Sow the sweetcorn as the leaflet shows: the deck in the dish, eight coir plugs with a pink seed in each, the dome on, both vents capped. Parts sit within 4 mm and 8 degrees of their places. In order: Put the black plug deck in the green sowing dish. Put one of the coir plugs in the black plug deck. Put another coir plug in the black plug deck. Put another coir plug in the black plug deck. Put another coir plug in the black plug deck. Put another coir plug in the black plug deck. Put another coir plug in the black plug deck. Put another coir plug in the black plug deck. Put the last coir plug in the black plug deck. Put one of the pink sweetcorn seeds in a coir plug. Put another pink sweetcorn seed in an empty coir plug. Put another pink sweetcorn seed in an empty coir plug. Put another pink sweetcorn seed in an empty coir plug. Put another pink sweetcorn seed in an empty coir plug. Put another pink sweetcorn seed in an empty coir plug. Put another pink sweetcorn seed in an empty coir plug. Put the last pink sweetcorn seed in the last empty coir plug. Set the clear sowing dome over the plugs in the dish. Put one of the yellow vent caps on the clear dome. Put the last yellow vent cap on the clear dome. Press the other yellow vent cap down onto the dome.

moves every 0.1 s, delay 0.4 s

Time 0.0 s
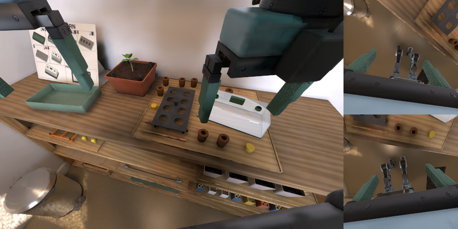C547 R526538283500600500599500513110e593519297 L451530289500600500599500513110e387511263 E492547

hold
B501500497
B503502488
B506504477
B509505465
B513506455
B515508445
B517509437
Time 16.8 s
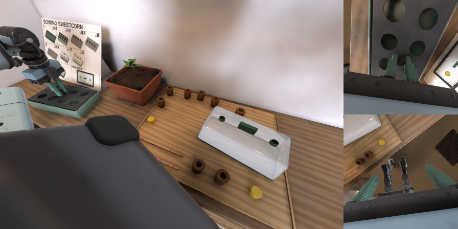C548 R559538239500600500570500428110e609519194 L375589361500600500527500596017e364529285 E546548

L500505500
L500500500
hold
hold
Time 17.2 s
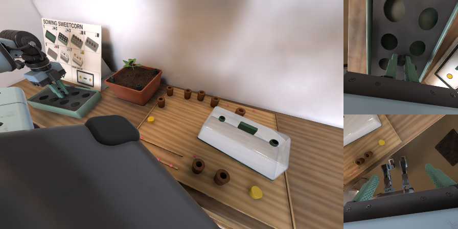C548 R559538239500600500570500428110e609519194 L375591361500600500527500596017e364530285 E546548

hold
hold
hold
L500500500500500500514
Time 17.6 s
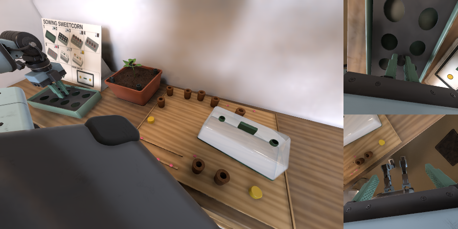C548 R559538239500600500570500428110e609519194 L375591361500600500527500596017e364530285 E546548

L500500500500500500513
hold
hold
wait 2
L500496500
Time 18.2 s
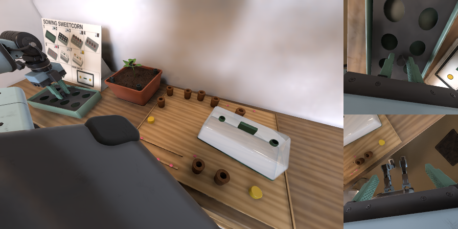C548 R559538239500600500570500428110e609519194 L375591361500600500527500596030e364530285 E546548

L500492500500500500503
L500485499
L501479499500500500504
L508475496500503500500
L518474493500506500503
L532481489500510500500e499498497
L543489487500514500500
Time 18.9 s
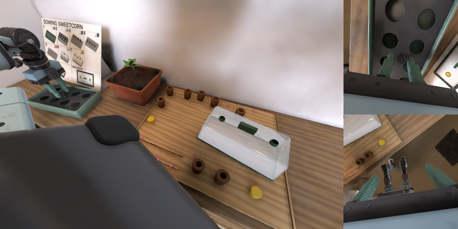C548 R559538239500600500570500428110e609519194 L375588361500600500527500596033e364529285 E546548

L547494486500515500500
L548496485499515500505e502502505
L548496484499515499500
L548496484500516499500
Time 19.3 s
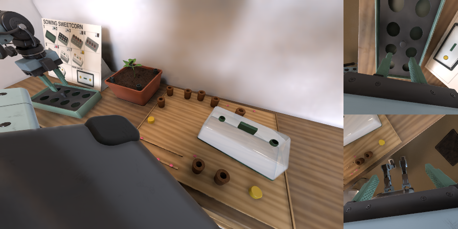C548 R559538240500600500570500428110e610519194 L383578358500600500535500594040e364527284 E546548

L548496485500516500500
L548496485500516500504e506505522
L545497486499517499500
L542498488500517499500
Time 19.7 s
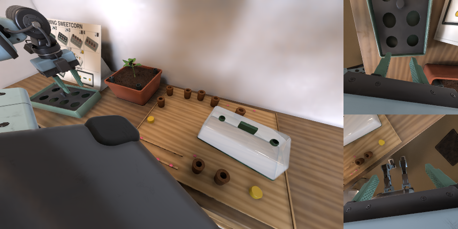C548 R559537239500600500570500428110e609519194 L403575352500600500555500583045e365526285 E546548

L539499488500517500500
L537499488500517500500
L535499489499517500500
L533500490499517499504
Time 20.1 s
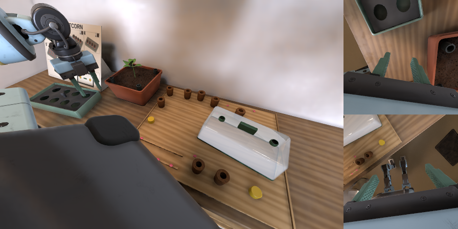C548 R559538239500600500570500428110e609519194 L424574345500600501574500567049e367528294 E546548

L531500491500517499500
L530500491500517500500
L529500491500518500497
L529501492500517500500
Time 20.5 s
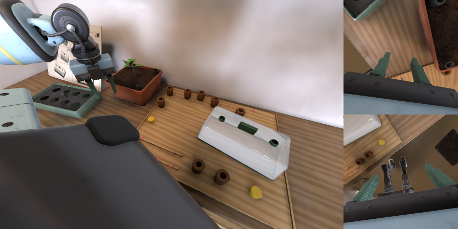C548 R559538239500600500570500428110e609519194 L440573340499600501589500546049e373530305 E546548

L530500492500517500500
L531499491499517500500
L532500489500517500500
L532501488500517499500
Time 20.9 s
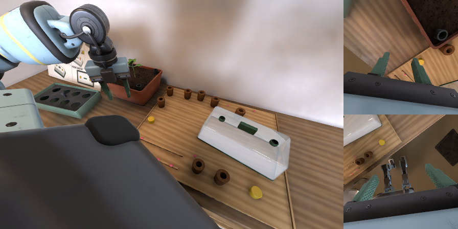C548 R559538239500600500570500428110e609519194 L453573336500600501598500521050e380534317 E546548

L531501486500517499500
L531501483500517500500e537510522
L533502479500517500500
L534502476500517500500e545508520
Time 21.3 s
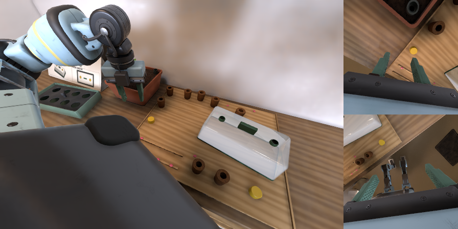C548 R559538239500600500570500428110e609519194 L467573332500600500600500496050e393540329 E546548

L535502473500517500500e548501517
L537501471500518500500e548491515
L536502472499517500500e545485511
L535504471499517500500e547489508
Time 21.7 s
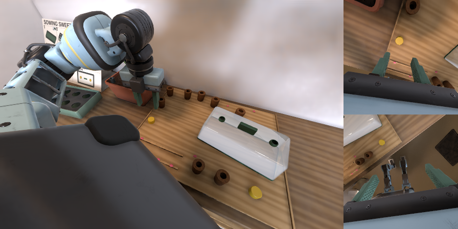C548 R559538240500600500570500428110e610519194 L481574325500600501596500470050e409546339 E546548

L535503469500517499500e549488504
L535504467500517499500
L531506463500516500500e552495498
L526508460499514500500
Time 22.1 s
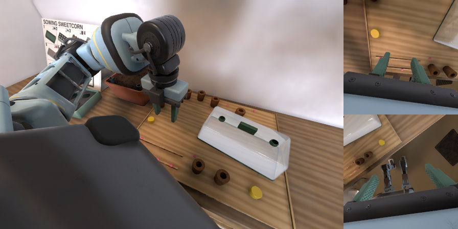C548 R559538239500600500570500428110e609519194 L496575313500600500585500447050e430542345 E546548

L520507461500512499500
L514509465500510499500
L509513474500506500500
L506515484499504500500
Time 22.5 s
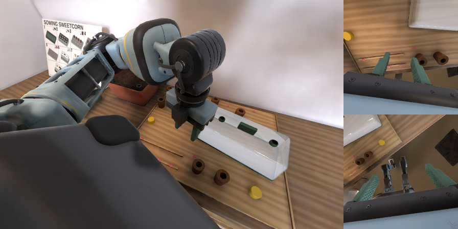C548 R559538239500600500570500428110e610519194 L511577299500600500569501427050e453540346 E546548

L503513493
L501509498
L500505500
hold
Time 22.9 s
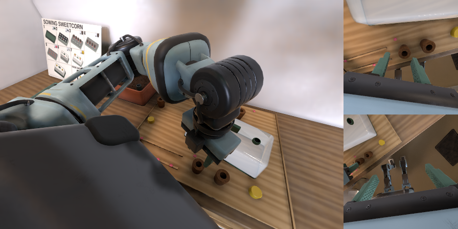C548 R559538239500600500570500428110e609519194 L517581284500600501557501418050e470541343 E546548

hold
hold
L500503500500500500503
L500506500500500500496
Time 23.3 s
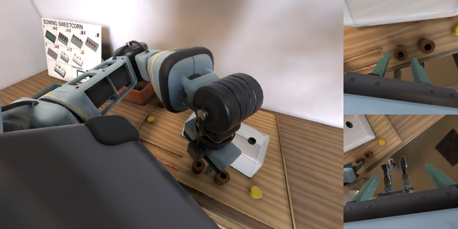C548 R559538239500600500570500428110e609519194 L518585282500600500556500417050e471544342 E546548

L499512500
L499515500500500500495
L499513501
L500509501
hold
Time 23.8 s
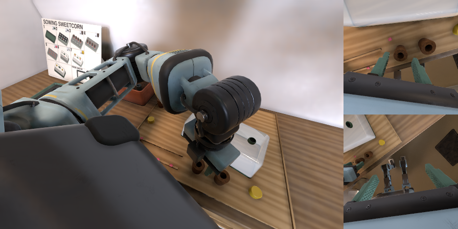C548 R559538239500600500570500428110e609519194 L518587282500600500556500417049e471545342 E546548

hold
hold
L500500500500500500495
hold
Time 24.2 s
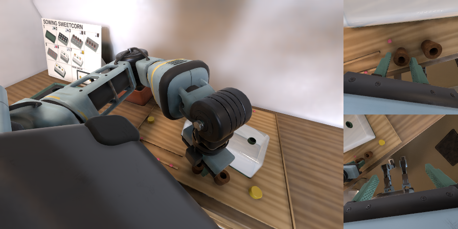C548 R559538239500600500570500428110e609519194 L518592282500600500556500417044e470548342 E546548

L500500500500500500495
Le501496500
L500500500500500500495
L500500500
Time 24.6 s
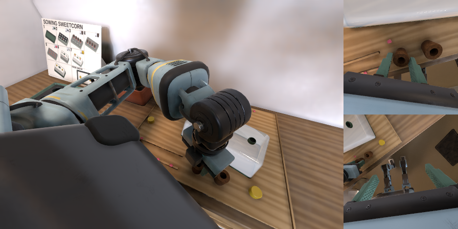C548 R559538239500600500570500428110e609519194 L518592282500600500556500417039e470548342 E546548

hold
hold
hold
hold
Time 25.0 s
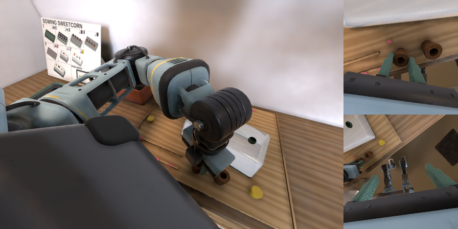C548 R559537239500600500570500428110e609518194 L518592282500600500556500417034e470546342 E546548

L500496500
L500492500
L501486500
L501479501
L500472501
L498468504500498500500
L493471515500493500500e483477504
